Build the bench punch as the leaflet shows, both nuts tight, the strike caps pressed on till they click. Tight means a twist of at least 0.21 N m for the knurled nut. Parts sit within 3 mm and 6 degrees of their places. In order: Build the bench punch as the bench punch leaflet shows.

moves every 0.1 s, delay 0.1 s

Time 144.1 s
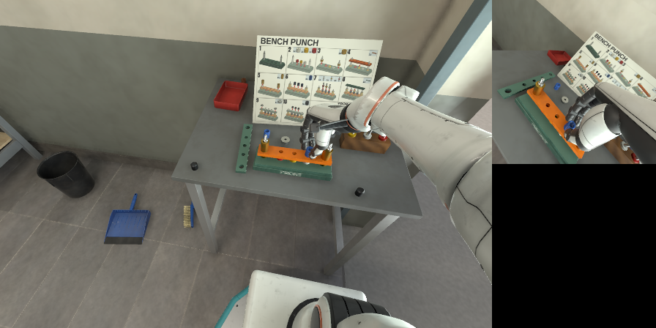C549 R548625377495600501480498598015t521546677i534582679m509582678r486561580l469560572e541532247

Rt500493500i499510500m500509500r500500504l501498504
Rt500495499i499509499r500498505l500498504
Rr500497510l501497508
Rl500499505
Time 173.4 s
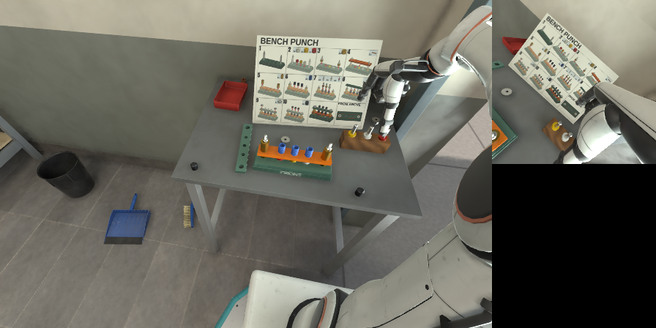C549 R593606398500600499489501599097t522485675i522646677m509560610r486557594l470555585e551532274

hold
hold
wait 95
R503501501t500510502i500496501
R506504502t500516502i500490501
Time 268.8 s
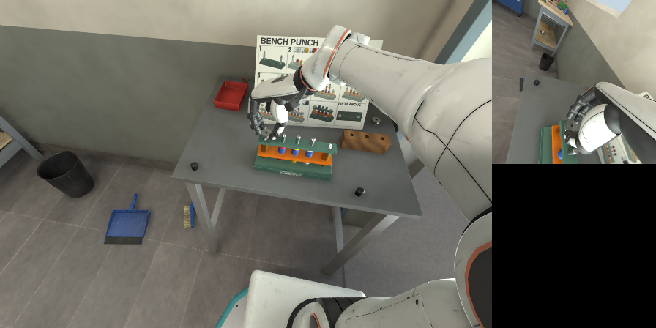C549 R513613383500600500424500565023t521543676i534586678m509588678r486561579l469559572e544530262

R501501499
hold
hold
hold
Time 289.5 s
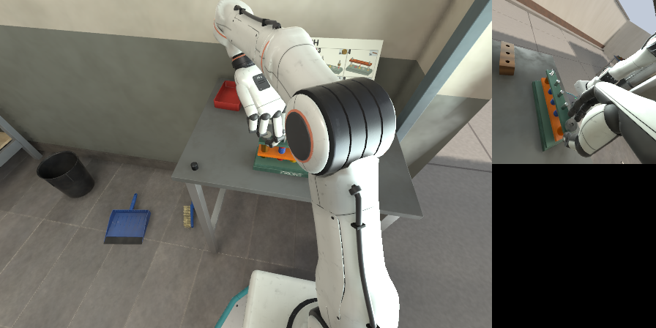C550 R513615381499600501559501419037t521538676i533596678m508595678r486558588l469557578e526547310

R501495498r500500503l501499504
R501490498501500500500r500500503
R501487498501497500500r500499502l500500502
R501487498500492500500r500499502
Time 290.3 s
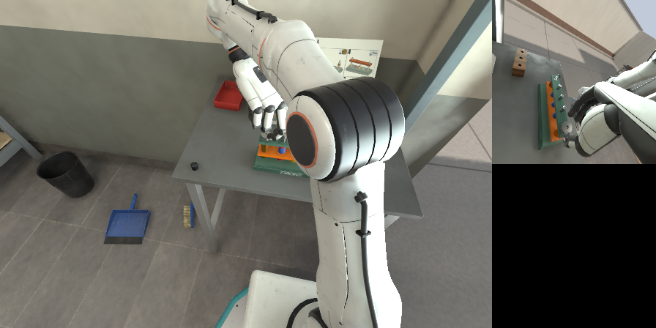C550 R513609381499600501573502431037t521538676i533595678m508596678r486557594l470555584e526545306

R501499498500465500500
R501498499501460500500
R500498499501458500500
R500498498501457500500
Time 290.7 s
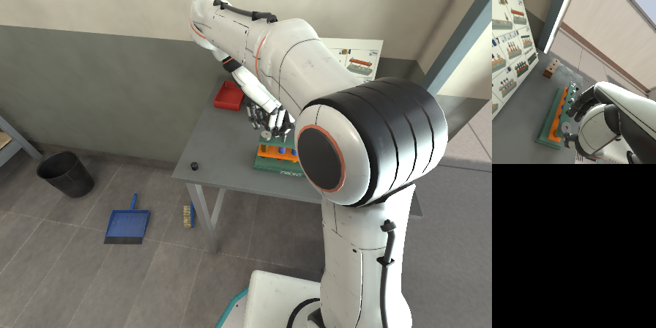C550 R514608381499600500597501477037t521538676i533595678m508596678r486557594l470555584e527538294

R501498499501457500500
R501498499502457500500
R501499498502457500500
R501499498501457501500
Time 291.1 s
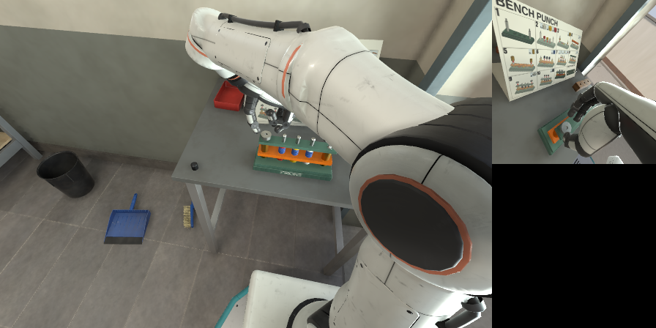C549 R514608382499600499591501541037t521538676i533595678m508596678r486557594l470555584e536532276

R501498498501457501500
R501498498502457501500
R501498499502461501500
R502499499502467501500
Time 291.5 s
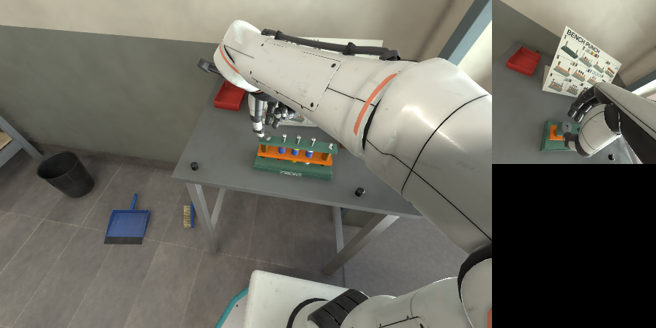C549 R514608382500600498546502589037t521538676i533595678m508596678r486557594l470555584e545530259

R502499499501470502500
R502498499501473502500
R502498500502476501500
R501499500501477501500
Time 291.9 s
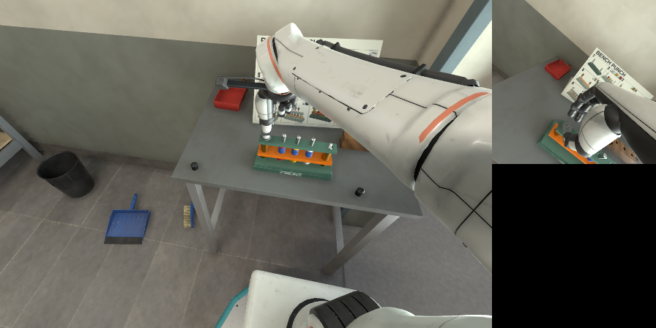C549 R514608382501600498496502600037t521538676i533595678m508596678r486557594l470555584e547531251

R501500500500477501500
R502500500500477502500
R502499500500477502500
R502499500500477501500
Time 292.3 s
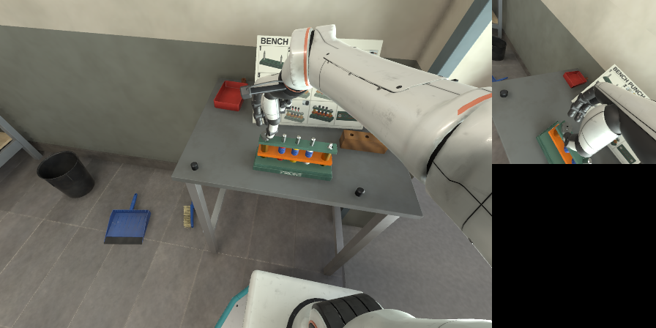C549 R514608382501600499465502594037t521538676i533595678m508596678r486557594l470555584e546531251

R501499500500476501500
R501500500500474501500
R501499500500472502500
R501500500499470502500
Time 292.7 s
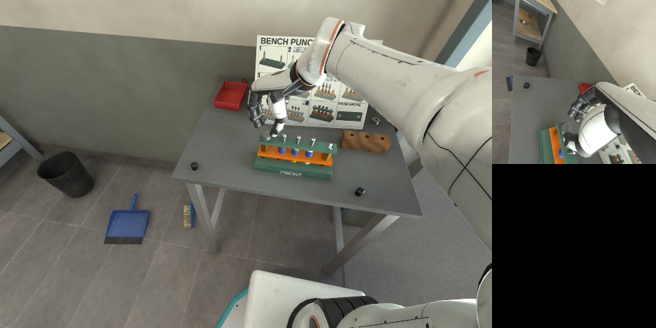C549 R513608383502600500433501574037t521538676i533595678m508596678r486557594l470555584e544531257

R501500500499466501500
R501500500499462500500
R501500500499460500500
R501500500498459501500
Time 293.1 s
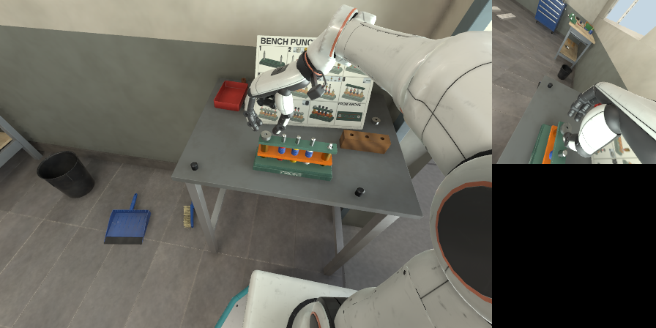C549 R513608383502600501405501532037t521538676i533595678m508596678r486557594l470555584e544531272

R501500500497462501500
R500501500497467500500
R501503499498474500500
R502505499498481500500
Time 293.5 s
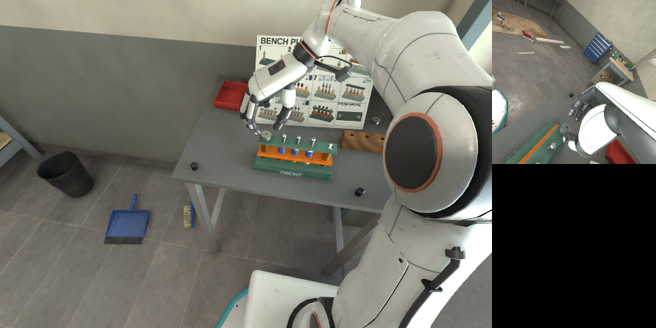C550 R512608382501600502404501470037t521538676i533595678m508596678r486557594l470555584e544536293

R501509499498487500500
R500512499498490499500
R501512499499494499500
R501508499
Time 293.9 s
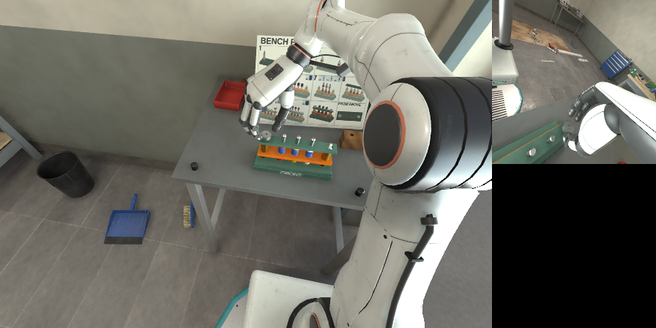C550 R512612382500600501412501453037t521538676i533595678m508596678r486557594l470555584e543538298

R501504499500499500500
R501502499
hold
hold
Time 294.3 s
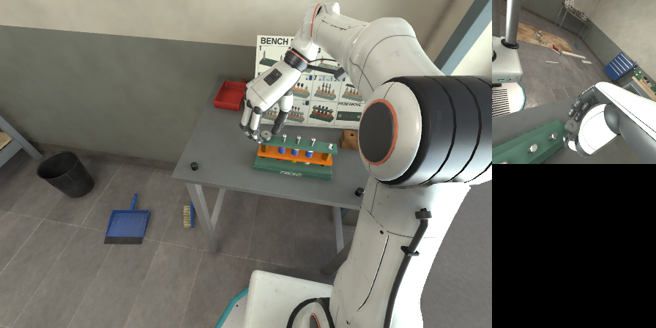C550 R513615382501600501413501451037t521538676i533595678m508596678r486557594l470555584e543539299

hold
Rt500502501i500498501m501495500
Rt500504501i500497501m501494500
Rt500504500i500496500
Rt500506500i500493500m500494500
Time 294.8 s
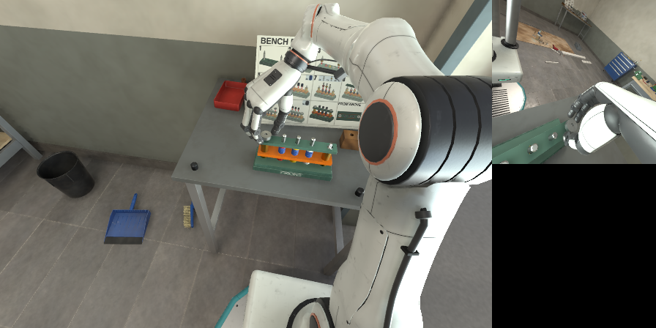C550 R513615382501600501413501451031t521540677i533593679m509591678r486557594l470555584e543539299

Rt500505500i500494500m500494500
Rt500501500i500494500m500499499
R501500499t500502499i500498499m500497498
Rt500507498i500497499m499495498r500500498l500501499
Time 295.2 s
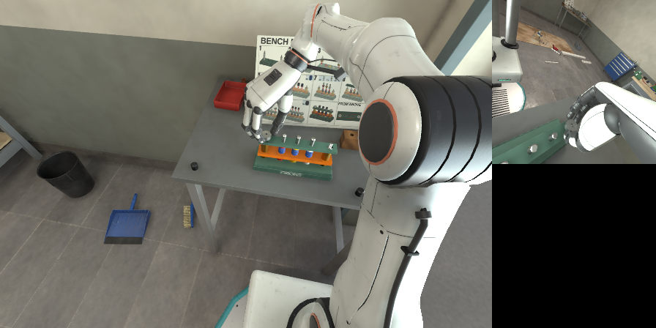C550 R513615382501600501413501451025t521542677i534588679m509589679r486557594l470555584e543539299

Rt501511497i499496498m499493498r500500496l501501496
Rr500500496
Rr500500496l501501496
Rr500500496l501501496
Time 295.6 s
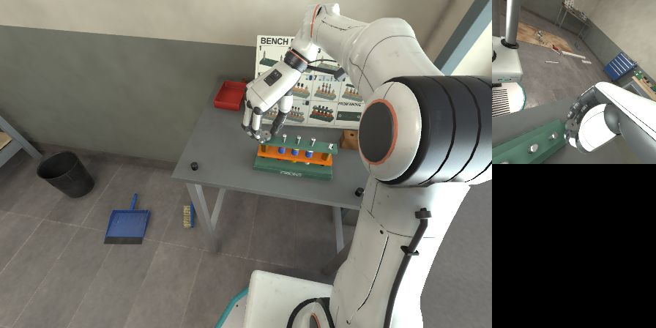C550 R513615382501600501413501451023t521544676i534588678m509588678r486557590l470556581e543539299

R500499499500503500500r500500496
R500499499500510500500r500501496l500501497
R501499499500516500500r500501496l500501497
R501499499500518501500
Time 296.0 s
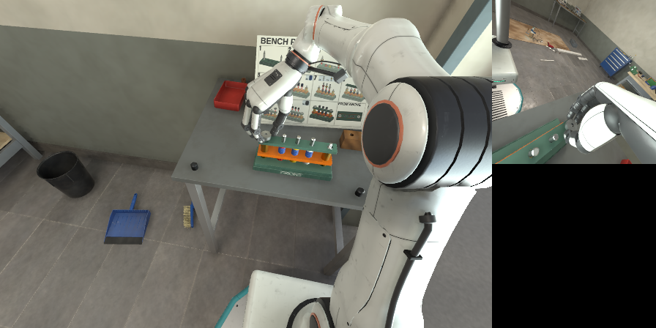C550 R513615382501600500408501460023t522544676i533588678m509588678r486557585l470557576e543538298

R501499498501518501500t500511498i499494499m500494498r500501496l500501497
R501499498501518500500t500512497
R500499498501518500500t501513497i499493498m500493497r499501497
R500500498501519500500i499494498r499502498l500501499
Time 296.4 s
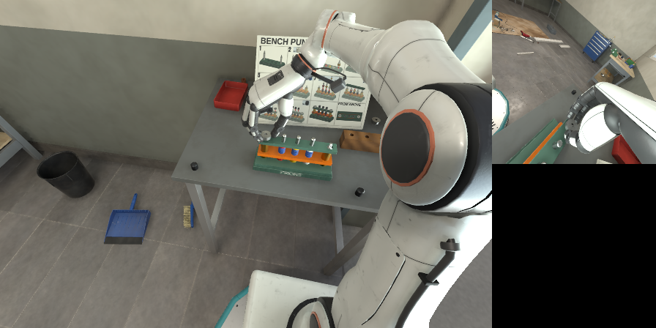C550 R513615383501600499401501486022t521544677i533587678m509588678r486558581l470559573e544535290

R501500498501518500500
R501499498501518500500r500502499
R501499498501519500500
R500499498501523500500
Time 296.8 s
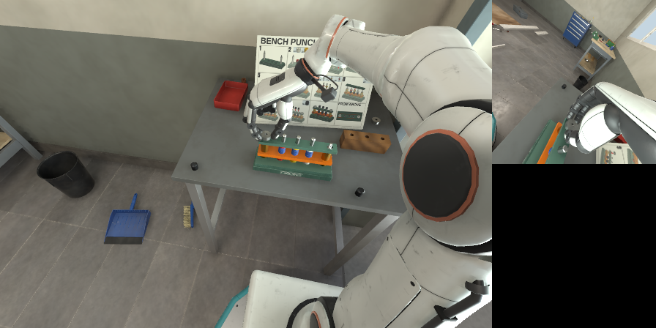C550 R513615383501600499401501515022t521544677i534587678m509588678r486560580l469560572e545533281

R500499498501526500500
R500499498501527500500
R500499498502527500500
R500500498502527500500
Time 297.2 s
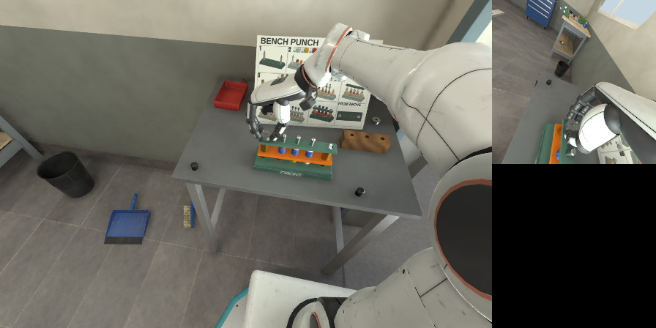C549 R513615383500600498414501551022t521544677i534587678m509588678r486561580l469560572e544531270

R500500498501527500500
R500500498501527499500
R500500498501526499500
R500500498501524499500
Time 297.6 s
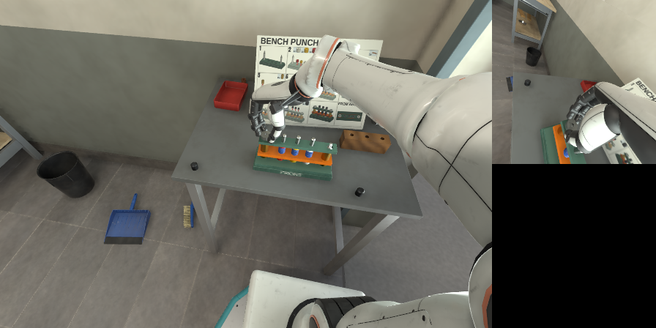C549 R513615383500600499442501581022t521544677i534587678m509588678r486561580l469560572e544530258

R500500498501522500500
R500500498501521500500
R500500498500522499500
R499500499500522499500
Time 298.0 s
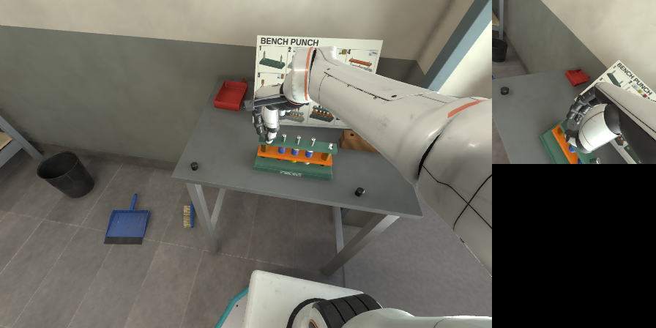C549 R514615382499600499473501596022t521545676i534588678m509588678r486561580l469560572e546531252

R499500499500522499500
R500500499500523499500
R500500499500525499500
R500500499500526499500
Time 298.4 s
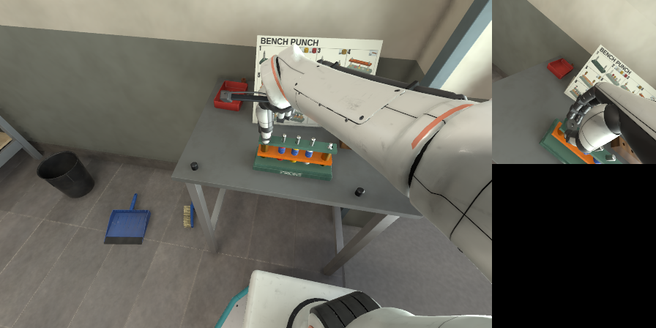C549 R514615382499600499508501600022t521545676i534588678m509588678r486561580l469560572e547531252

R500500499499527499500
R500500499499527499500
R500500499500527499500
R500500499499528499500
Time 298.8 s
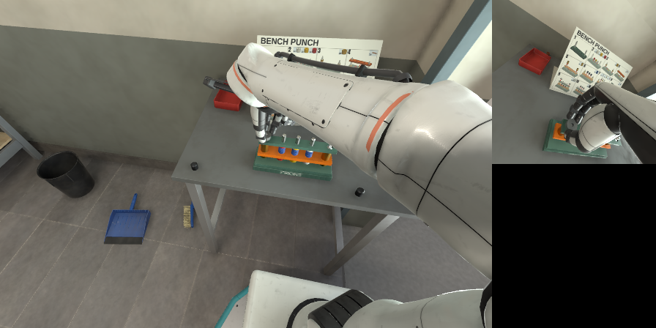C549 R514615382498600501551500586022t521545677i534588678m509588678r486561580l469560572e545530260

R500500499499528499500
R500500500499527499500
R500500500499527499500
R500500499498527500500
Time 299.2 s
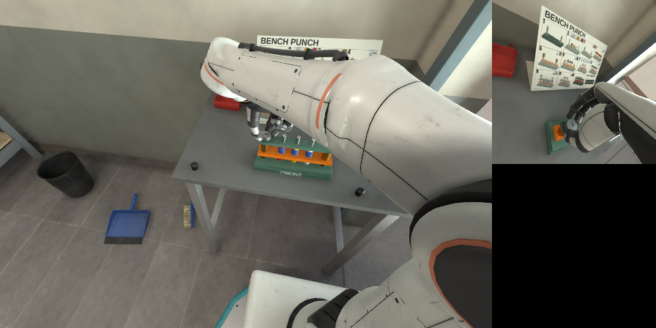C549 R514615382499600501579500562022t521545677i534588678m509588678r486561580l469560572e540531268

R500500499499527500500
R500500500499528500500t502511497i498492498
R500500500499527500500
R501500500499527500500
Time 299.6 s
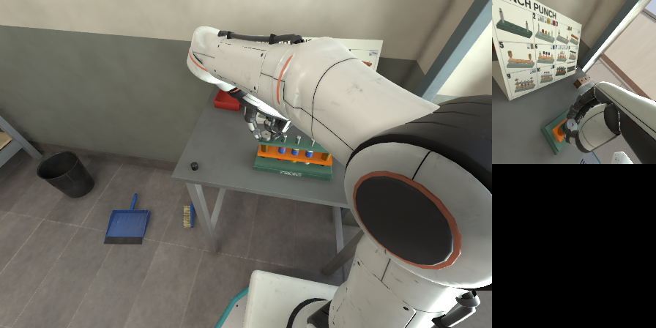C549 R513615382499600501597501525022t521545676i534588678m509588678r486561580l469560572e533533280

R501500498499528500500
R501501498499530501500
R501501498499530502500t507513497i499494498
R500500499500529502500
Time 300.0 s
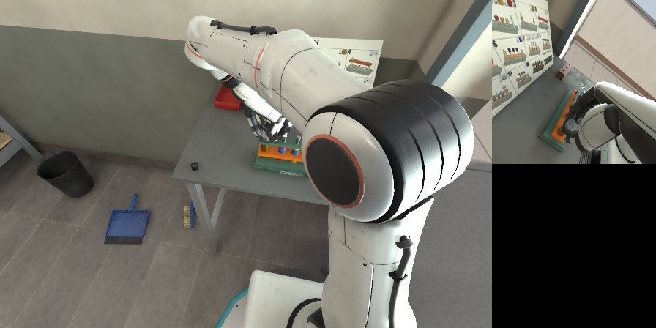C551 R517614375500600501599500483022t521544677i533587678m509588678r486561580l469560572e530536285

R500500499500529501500
R501500499499528501500
R501500499499527501500t500512497i499492498m500493498
R501500499500527501500
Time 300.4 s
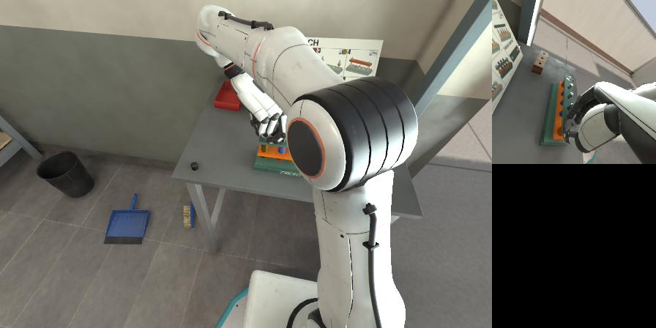C550 R513615381500600501584501445022t523544677i534588678m509587678r486561580l469560572e525542302

R501500499500525501500
R501500499499521501500
R501500499499512501500
hold
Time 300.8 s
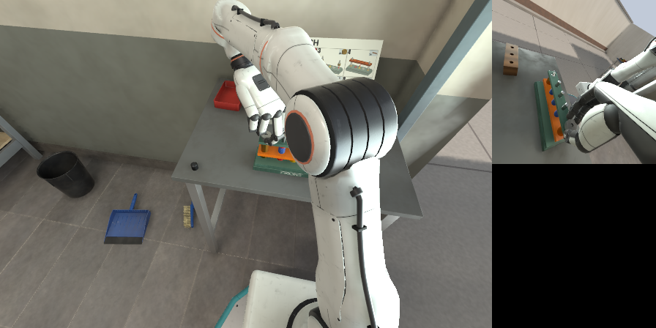C550 R513615381500600501560501420022t522544677i534587678m509587679r486561580l469560572e526547310

R500500499
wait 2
Rt501508498i499496499m500496499
Rt500501500i500499500m500499500
Rt500499500i500501500m500501500
Rt500498500i500502500m500502500
Rt500498500i500502500m500502500
Rt500498500i500502500m500503500
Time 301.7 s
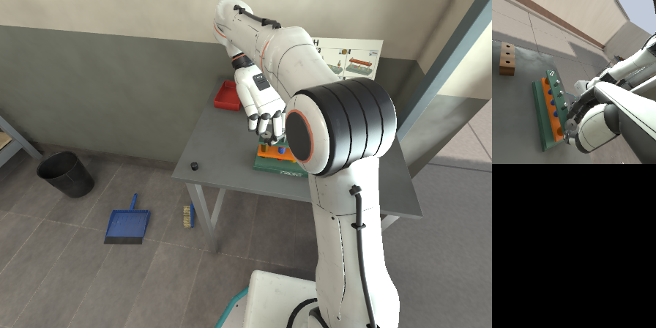C550 R513615381500600501559501420026t522542677i534589679m509589679r486561580l469560572e526547310

Rt500495499i499507499m500508499r500499502l501498503
Rm500506499r500499505l501497504
Rt500497500i500504500r500496507l501497508
Rr500498508l500498507
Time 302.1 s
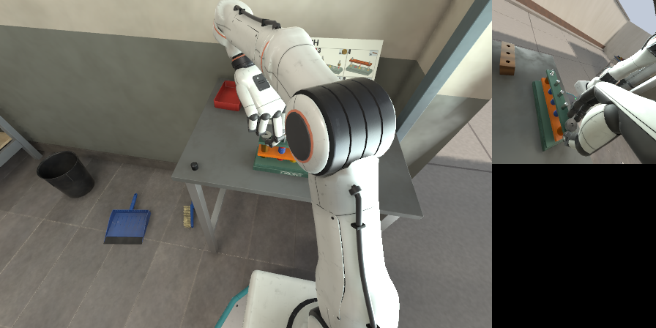C550 R513615381499600501560501420036t522538676i534595678m509596678r486559582l470558575e526547310

Rm500499500r500500506l500499504
Rt500501500r500500506l500500502
R501497499r500500503l501500503
R501492498r500500503
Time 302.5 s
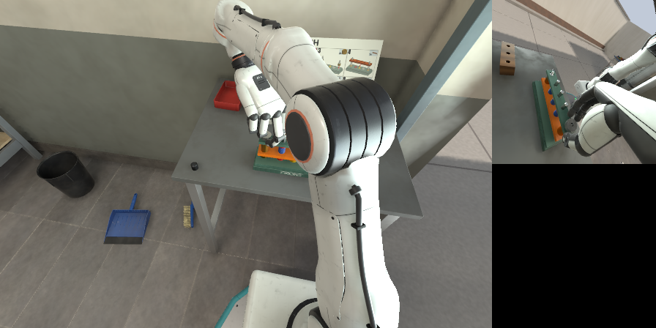C550 R513615381499600501560501420037t521537677i534595678m509595678r486558591l469556581e526547310

R501487498501499500500r500500501
R501486498501494500500l500500501
R501487498500489500500
R500490498499485500500
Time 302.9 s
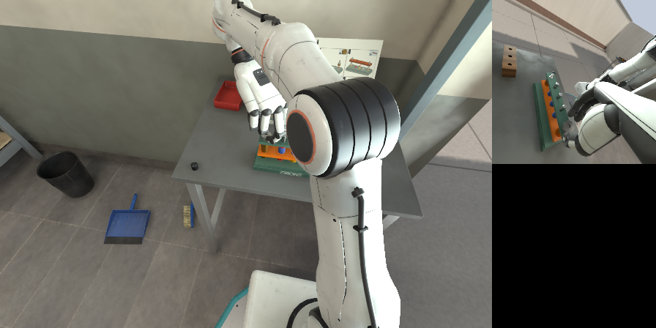C550 R513610381499600502565502424037t522538677i534595678m509595678r486557593l470556584e526546307

R500493498500480500500
R501496498500473499500
R501498498501467499500
R500499499501462500500
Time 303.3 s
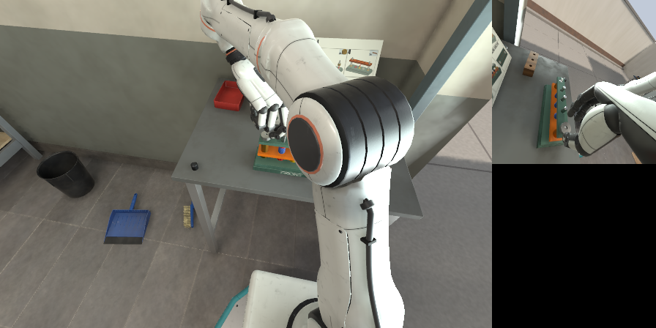C550 R513608381499600500587501451037t522538677i534595678m509595678r486557593l470556584e526541299

R500498499501458500500
R501498499501457500500
R500498498501457500500
R501498498501458500500
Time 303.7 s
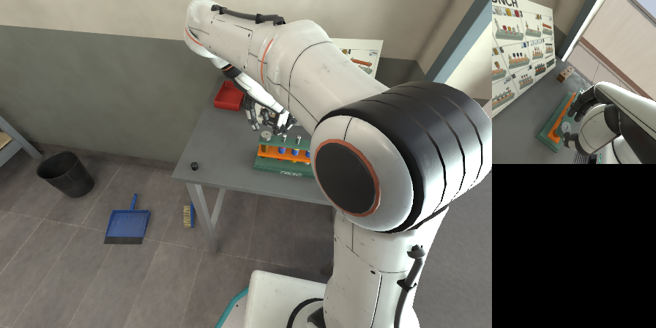C550 R514608381499600499600501504037t522538677i534595678m509595678r486557593l470556584e530535287

R501498499502457500500
R501498499502457501500
R501498498502457501500
R501498498502457501500
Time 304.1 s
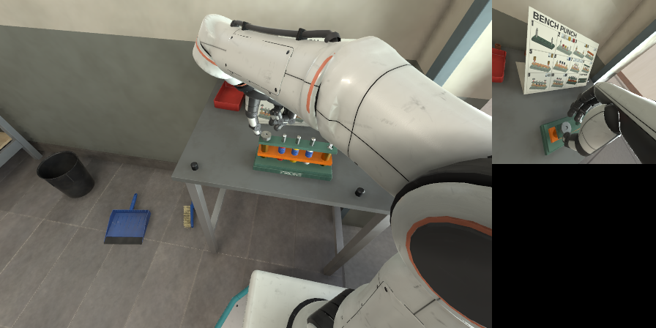C549 R514608382500600498577501564037t522538677i534595678m509595678r486557593l470556584e540531269

R501498498502460501500
R502498499501464501500
R502498499501468501500
R501498500501471502500
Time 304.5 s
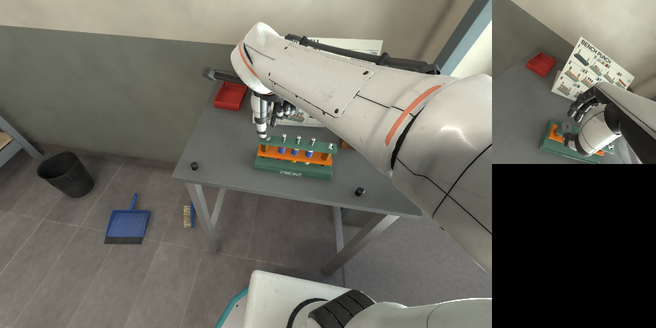C549 R514608382501600498526502597037t522538677i534595678m509595678r486557593l470556584e547531255

R501499499501474502500
R502499500502476501500
R502499500501477501500
R502499500500477501500
